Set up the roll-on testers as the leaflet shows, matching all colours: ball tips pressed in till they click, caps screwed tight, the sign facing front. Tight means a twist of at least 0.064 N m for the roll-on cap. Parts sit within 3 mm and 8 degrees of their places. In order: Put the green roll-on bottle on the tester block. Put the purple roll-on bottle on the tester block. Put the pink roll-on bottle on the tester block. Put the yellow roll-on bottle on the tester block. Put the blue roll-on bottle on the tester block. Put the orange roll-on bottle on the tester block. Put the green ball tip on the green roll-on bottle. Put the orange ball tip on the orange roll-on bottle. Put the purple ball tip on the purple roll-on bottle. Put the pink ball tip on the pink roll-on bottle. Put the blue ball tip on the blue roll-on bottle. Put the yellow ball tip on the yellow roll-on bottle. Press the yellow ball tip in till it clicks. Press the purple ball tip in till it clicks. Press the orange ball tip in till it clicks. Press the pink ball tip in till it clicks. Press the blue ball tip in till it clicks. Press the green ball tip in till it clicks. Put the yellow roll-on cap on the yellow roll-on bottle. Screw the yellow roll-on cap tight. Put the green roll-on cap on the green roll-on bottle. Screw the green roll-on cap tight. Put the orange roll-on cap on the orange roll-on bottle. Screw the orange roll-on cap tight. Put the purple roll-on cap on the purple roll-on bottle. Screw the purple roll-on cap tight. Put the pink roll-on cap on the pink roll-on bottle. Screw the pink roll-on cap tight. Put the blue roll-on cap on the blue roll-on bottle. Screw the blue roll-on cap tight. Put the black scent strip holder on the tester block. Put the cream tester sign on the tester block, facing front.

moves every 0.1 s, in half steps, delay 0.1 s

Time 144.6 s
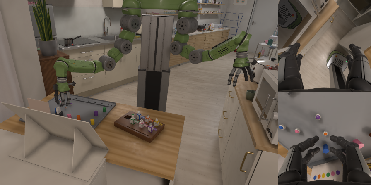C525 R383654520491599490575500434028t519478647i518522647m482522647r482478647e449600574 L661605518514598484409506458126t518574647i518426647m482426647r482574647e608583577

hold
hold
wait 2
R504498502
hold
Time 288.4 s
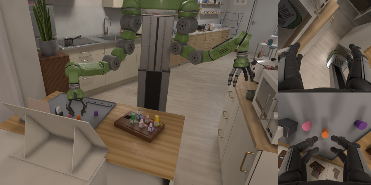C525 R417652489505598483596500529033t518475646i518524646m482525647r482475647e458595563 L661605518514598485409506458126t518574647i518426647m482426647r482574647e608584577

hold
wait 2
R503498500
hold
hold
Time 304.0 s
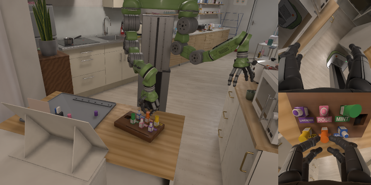C525 R523643487509599514418500557021t518481647i518519647m482514646r482486646e500587553 L661605518514598484409506458126t518574647i518426647m482426647r482574647e608584577

R499498501500508500500t500504499i500494498m500496498r500504498e499488499 Le501502499
R499498501500522500500t500510497i500487495m500490495r500510495
R500498500500544500500t501500500i500499500m500501500r500500501
R503500497500566500500t500504498i500494498m500496499r500504499
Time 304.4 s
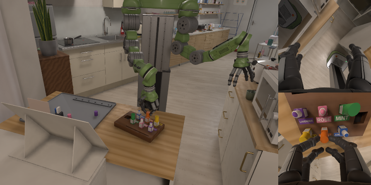C525 R523643487510599513423499563018t518483646i518517646m482508645r482492645e500586554 L662605518514598484409506458126t518574647i518426647m482426647r482574647e608584577

R503500495500582500500t500508497i500487495m500490496r500510496
R503500492500594500500t500512495i500482492m500485493r500515492
R501498489500602500500i500483493
R499498487500604500500t500512495
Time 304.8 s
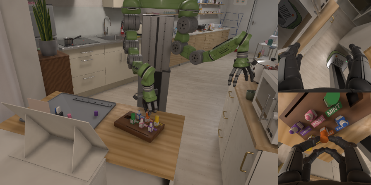C525 R524643485516599506472499596017t518483646i518516646m482506644r482494645e499591556 L661605518514598485409506458126t518574647i518426647m482426647r482574647e608584577

R496500490500604500500t500512496r500513494
R495500491500604500500
R492498491500604500500
R489498491500604500500
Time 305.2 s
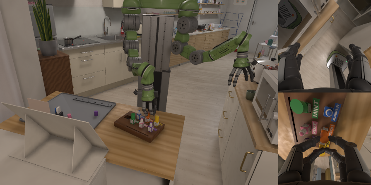C525 R524643481515599493548499588017t518483646i518516646m482505644r482494644e498597560 L661605518514598485409506458126t518574647i518426647m482426647r482574647e608584577

R486500493500604500500
R486500496500604500500
R486498499500604500500
R484498500501604501500
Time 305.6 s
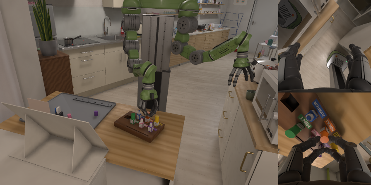C525 R521643479505599484596499528017t518483646i518516646m482505644r482494644e499600562 L661605518514598485409506458126t518574647i518426647m482426647r482574647e608584577

R486498505501604501500
R485498508500604500500
R487498509499604501500
R488500511500604500500
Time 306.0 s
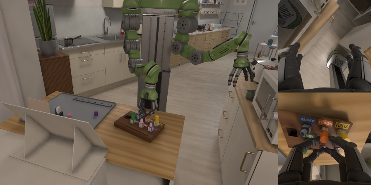C525 R518643480492599486587500451017t518483646i518516646m482505644r482494644e501600561 L661605518514598484409506458126t518574647i518426647m482426647r482574647e608584577

R491500514500604500500
R492498515500604500500
R495498515500604500500
R498498515500604500500
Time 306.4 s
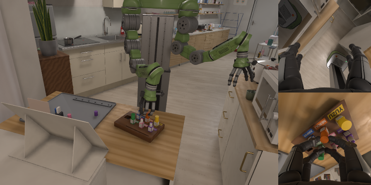C525 R516644482484599495527500404017t518483646i518516646m482505644r482494644e503598558 L661605518514598484409506458126t518574647i518426647m482426647r482574647e608584577

R499498514501594501500
R499498511500578500500
R499498508500554500500
R500498506500524500500
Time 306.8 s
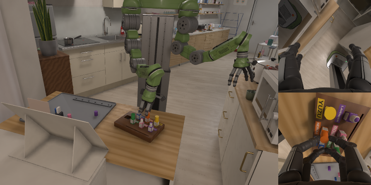C525 R516644485485599507458500409017t518483646i518516646m482505644r482494644e504596554 L662605518514598484409506458126t518574647i518426647m482426647r482574647e608584577

hold
hold
R497498503500496500500t500509497i500487496m500490496r500510496
R497498503500492500500t500503499i500496499m500497499r500503499
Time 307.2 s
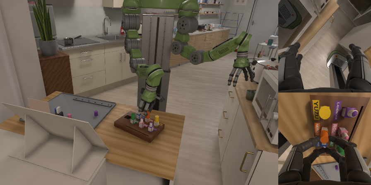C525 R516644486485599509448500414017t518483646i518516646m482505644r482494644e504596553 L661605518514598484409506458126t518574647i518426647m482426647r482574647e608584577

R499498501500490500500t500499500i500501500m500501500r500499500
R499498501499488499500t500499500m500501500
R497496500499480499500t500498500i500501500m500502500r500498500
R496494498500466500500t500498500i500502500m500502500r500498500
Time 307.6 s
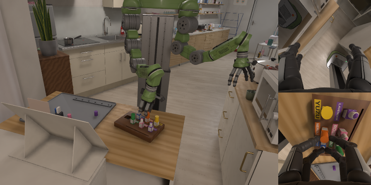C525 R516644486485599508455500411020t518482646i518518646m482507645r482493645e504596554 L661605518514598485409506458126t518574647i518426647m482426647r482574647e608584577

R496490496500444500500t500494500i500506500m500508500r500493500
R496490493500424500500i500506500m500513501r500487501
R498494489499408499500t500497500i500503500m500513501r500487501
R499496487499398499500m500509501
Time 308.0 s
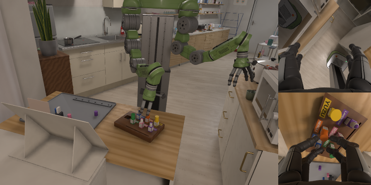C525 R516642484483599501494500400030t518476646i518523646m482514645r482486645e504597555 L661605518514598485409506458126t518574647i518426647m482426647r482574647e608584577

R502498490500392500500t500501500m500505501r500495501
R505498490500392500500
R508500491499392499500
R510500494499390499500
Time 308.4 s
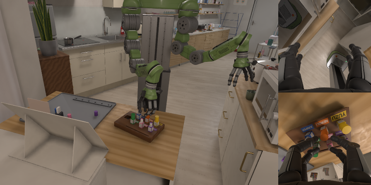C525 R517642481488599489567500426031t518476646i518524646m482523646r482477647e502599559 L661605518514598485409506458126t518574647i518426647m482426647r482574647e608584577

R511498498499390499500
R510498499499392499500
R511500504500392500500
R512498505500392500500
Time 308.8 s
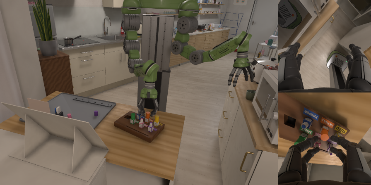C525 R520642479501599484600499500031t518477646i518524646m482523646r482477647e500600562 L661605518514598485409506458126t518574647i518426647m482426647r482574647e608584577

R512498508499392499500
R509498510499392499500
R506500513499392499500
R505498514499392499500
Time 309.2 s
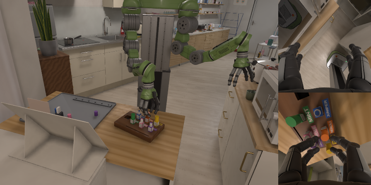C525 R523642480513599489568499573031t518477646i518524646m482523646r482477647e498598561 L661605518514598484409506458126t518574647i518426647m482426647r482574647e608584577

R503498516500390500500
R499498517500390500500
R496498517499392499500
R495498515499392499500
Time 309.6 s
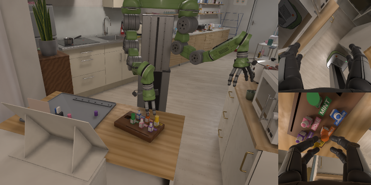C525 R524642484517599502492499600031t518477646i518524646m482523646r482477647e498593557 L661605518514598484409506458126t518574647i518426647m482426647r482574647e608584577

R491502514499390499500
R489504512499394499500
R488506511500414500500
R491504508500438500500
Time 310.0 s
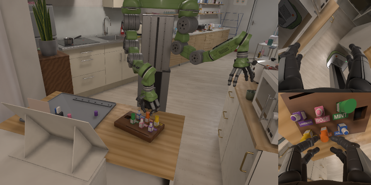C525 R523643487511598514422500563031t518477646i518524646m482523646r482477647e499587554 L661605518514598484409506458126t518574647i518426647m482426647r482574647e608584577

R494502505500466500500
R497500503
hold
hold
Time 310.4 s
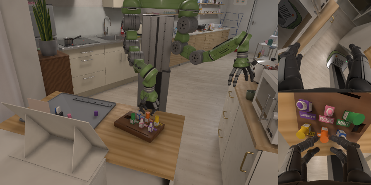C525 R522643487506598517407500537031t518477646i518524646m482523646r482477647e500585553 L661605518514598484409506458126t518574647i518426647m482426647r482574647e608584577

Rt500502500i500498500m500498500r500503500
Rt500505500i500495500m500496500r500505500
Rm500496500r500505500
Rt500505500i500495500m500496500r500505500
Rt500505500i500495500m500496500r500505500
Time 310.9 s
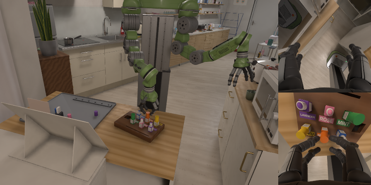C525 R522644487506598517407500537023t518481646i518520646m482520646r482481647e500585553 L661605518514598485409506458126t518574647i518426647m482426647r482574647e608584577

Rt500505500i500495500m500496500r500505500
Rt500499500i500501500m500496500r500506500
Rm500496501r500506500
Ri500500499m500496500
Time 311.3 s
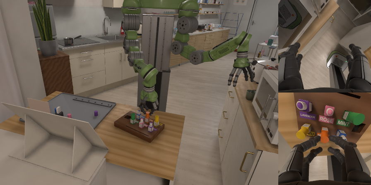C525 R522643487506598517407500537019t518483647i518519647m482516646r482486647e500585553 L661605518514598484409506458126t518574647i518426647m482426647r482574647e608584577

Rm500495500
R499498501500502500500t500505498i500493498m500494497r500506497
R501498501500514500500t500513495i500483494m500486493r500515492
R504498502499532499500t500519492i500475489m500479488r500523487
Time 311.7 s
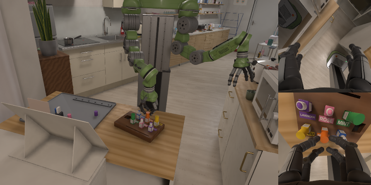C525 R522644487506598517407500538020t518482647i518518646m482510646r482491646e500585552 L661605518514598484409506458126t518574647i518426647m482426647r482574647e608584577

R504498499499556499500t500518492i500474488m500480489
R504498496500576500500m500481490
R506498492500590500500
R506500492500600500500
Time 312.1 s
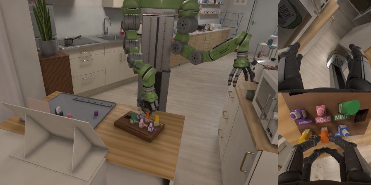C525 R523644487512598512429500571016t518484646i518517646m482507644r482496644e499588554 L661605518514598484409506458126t518574647i518426647m482426647r482574647e608584577

R505500490500606500500
R501500489500606500500
R498498489499606499500
R495498488499606499500
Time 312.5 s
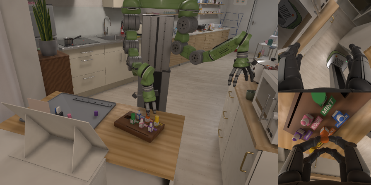C525 R525644483517598500499500600016t518484646i518517646m482507644r482496644e498595558 L661605518514598485409506458126t518574647i518426647m482426647r482574647e608584577

R492500491500606500500
R489500491500606500500
R488498492500606500500
R488498495500606500500
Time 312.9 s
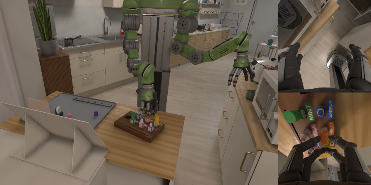C525 R523644480512598487571500570016t518484646i518517646m482507644r482496644e498600562 L661605518514598484409506458126t518574647i518426647m482426647r482574647e608584577

R487498498500606500500
R484500500500608500500
R484500503500606500500
R486498505500606500500
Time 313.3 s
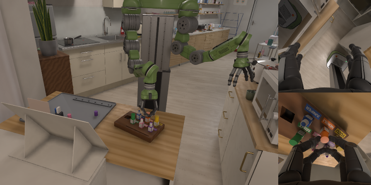C525 R520644479499598482600500497016t518484646i518517646m482507644r482496644e500601563 L661605518514598484409506458126t518574647i518426647m482426647r482574647e608584577

R487498509500606500500
R488498511500606500500
R489498512500606500500
R491498514500604500500
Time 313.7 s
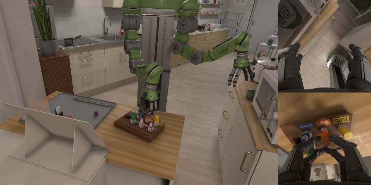C525 R517644481487598488567500426016t518484646i518517646m482507644r482496644e503600560 L661605518514598484409506458126t518574647i518426647m482426647r482574647e608584577

R494500514500594500500
R495500512500582500500
R496498511500568500500
R498498510500554500500
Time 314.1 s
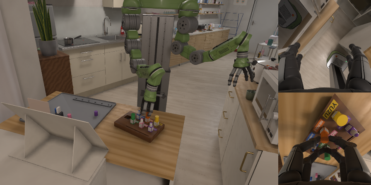C525 R516644483482598500502500400016t518484646i518517646m482507644r482496644e504598556 L662605518514598484409506458126t518574647i518426647m482426647r482574647e608584577

R498498507500544500500
R500498506500534500500
R500498506499520499500
hold
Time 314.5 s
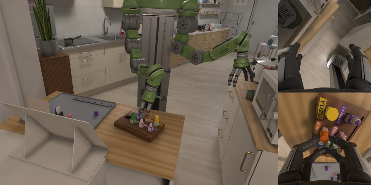C525 R516644485483598506468500405016t517484646i518516646m482507644r482496644e504597554 L661605518514598484409506458126t518574647i518426647m482426647r482574647e608584577

hold
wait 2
Rt501509497i499487495m500490496r500510495
Rt500501500i500499500m500499500r500501500
Rt500499500i500501500m500501500r500499500
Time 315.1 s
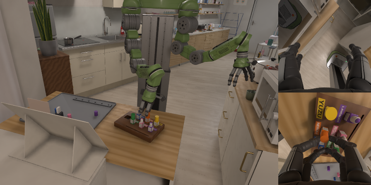C525 R516644485483598506466500406016t517484646i518516646m482507644r482496644e504597554 L661605518514598484409506458126t518574647i518426647m482426647r482574647e608584577

Rt500499500i500502500m500501500r500499500
Rt500498499m500502499r500498499
Rt500497500i500502500m500502500r500498500
Rt501492500i500508500m500512501r500486501
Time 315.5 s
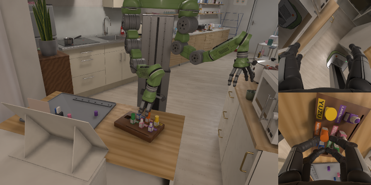C525 R516644485484598506465500406020t517482646i518519646m482509644r482494644e504597554 L662605518514598485409506458126t518574647i518426647m482426647r482574647e608584577

Ri500507500m500513502r500484502
Rt501497500i500504500m500512502r500485502
Rt501500500
R497492503
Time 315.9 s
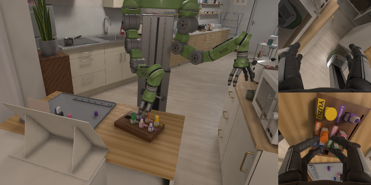C525 R516644485484598506465500406034t518475646i518525646m482521646r482480646e504597554 L661605518514598484409506458126t518574647i518426647m482426647r482574647e608584577

R497482503500502500500m500502500
R487470506500496500500r500499500
R468458509500486497500m500501500
R440464516500470497500
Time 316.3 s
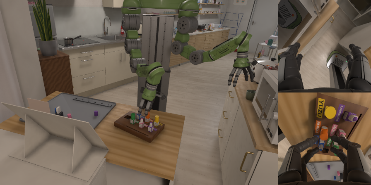C525 R515640485483598505466500406033t518475646i518525646m482524646r482476646e504596554 L662605518514598485409506458126t518574647i518426647m482426647r482574647e608584577

R407482521502454496500r500499500
R388496527502444496500
R382500530500442497500
R384502528500440497500
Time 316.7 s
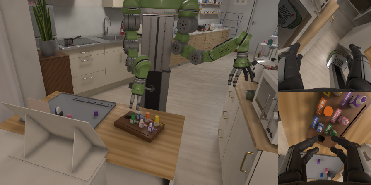C525 R498636489486599501497500400033t519475646i518525646m482525646r482475646e495598562 L661605519514598485409506459126t518574647i518426647m482426647r482574647e608584577

R385502527500440500500
R388500527499440501500
R389498529499440501500
R389500529500442503500
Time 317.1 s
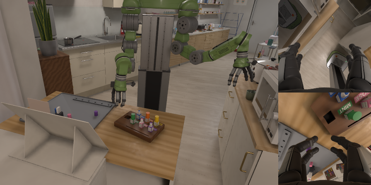C525 R473636495489599494541499409033t519475646i518525646m482525646r482475646e486601571 L661605518514598484409506458126t518574647i518426647m482426647r482574647e608584577

R389500529498442504500
R395508529498442504500
R403526530497446505500
R425546524497458505500
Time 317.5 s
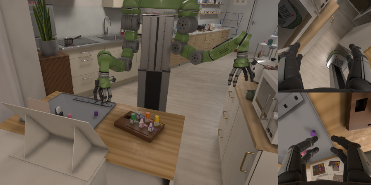C525 R449637501491599488577499436033t519475646i518525646m482525646r482475646e478602576 L661605519514598484409506458126t518574647i518426647m482426647r482574647e608584577

R455560513498476504500
R481558506499488501500
R496544504
R500524503
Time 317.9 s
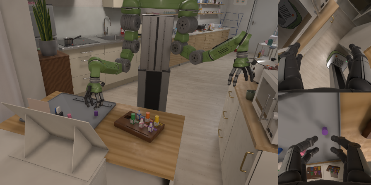C525 R438648504493599485589499454033t519475646i518525646m482525646r482475646e476605580 L661605519514598484409506458126t518574647i518426647m482426647r482574647e608584577

R501508501
hold
hold
hold
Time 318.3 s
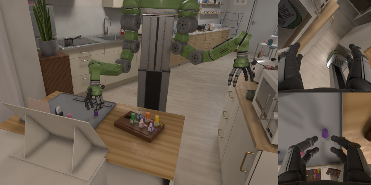C525 R438652504493598484589499454033t519475646i518525646m482525646r482475646e476606581 L661605518514598484409506458126t518574647i518426647m482426647r482574647e608584577

R500506500e498514494
R500512497501500501500
R500520497
R500528497500498500500
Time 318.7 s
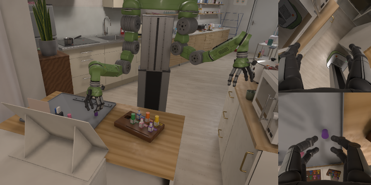C525 R438653503492599485589500454033t519475646i518525646m482525646r482475646e476608580 L661605519514598485409506458126t518574647i518426647m482426647r482574647e609585577

R501526501
R500516503
R500508503499500501500
hold
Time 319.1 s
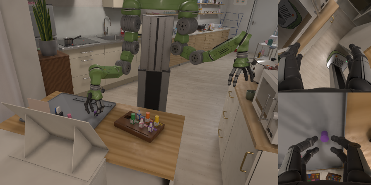C525 R438658503492599485589500455033t519475646i518525646m482525646r482475646e476609580 L661605518514598484409506458126t518574647i518426647m482426647r482574647e609584577

hold
hold
hold
R501498501
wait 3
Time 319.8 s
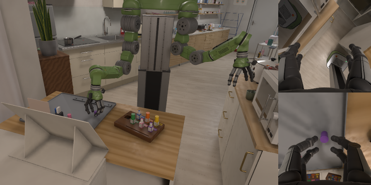C525 R438659503492598485589501455033t519475646i518525646m482525646r482475646e477610581 L661605518514598484409506458126t518574647i518426647m482426647r482574647e609584577

Rt500505500i500496500m500496500r500504500
hold
Rt500505500m500496500r500504500
Rt500505500i500496500m500496500r500504500
Rt500504500i500496500m500496500r500504500
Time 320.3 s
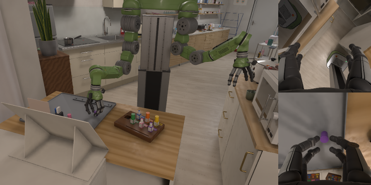C525 R438659503492598485589501455024t519481646i518521646m482521646r482479646e477610581 L661605518514598484409506458126t518574647i518426647m482426647r482574647e609584577

Rt500505500m500496500r500504500
Rt500499500i500501500m500496500r500504500
Rt500499500m500496500r500504500
Rm500496500r500504500
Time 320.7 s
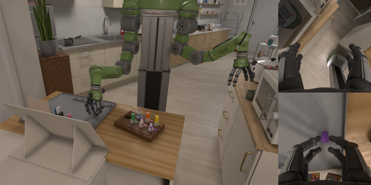C525 R438659503492598485589501455021t519483647i518520646m482516646r482483646e477610581 L661605518514598484409506458126t518574647i518426647m482426647r482574647e609584577

Rm500496500r500504500
Rm500496500r500504500
Rt500501500m500499500r500502500
Rt500505498i500495498m500496498r500504498
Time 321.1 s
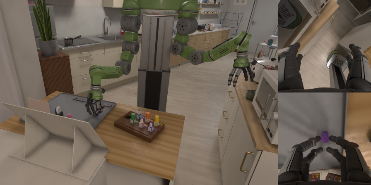C525 R438659503492598485589501455022t519482647i518521646m482512646r482488646e477610581 L661605518514598484409506458126t518574647i518426647m482426647r482574647e609584577

R500496503t500502500i500499500m500498500r500501500
R501490501m500501500
R500486500t500503499i500495499m500497499r500504499
R499478501t500507497i500489496m500491496r500509496
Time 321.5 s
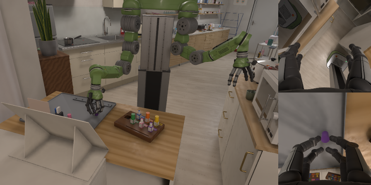C525 R438657503492598485589501455020t519484647i518520646m482510646r482489646e477609581 L661605518514598484409506458126t518574647i518426647m482426647r482574647e609584577

R500468503t500509496i500487495m500489495r500511495
R501468501i500488496
R501474501i500488496m500492497r500508497
R501486501
